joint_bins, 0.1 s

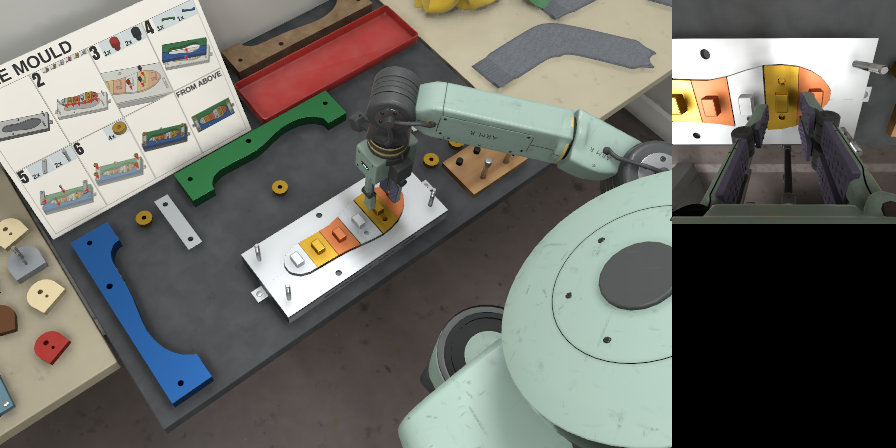R joints 86 107 -73 124 -66 94 42, 574 -126 88, 1 0 -100, -1 -100 0, 32. Torso joints 580. Base. Camera 143 312 1038, 39 -31 -87, -60 -80 2

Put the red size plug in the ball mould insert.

135 129 131 121 130 132 126 74 128 128 128 128
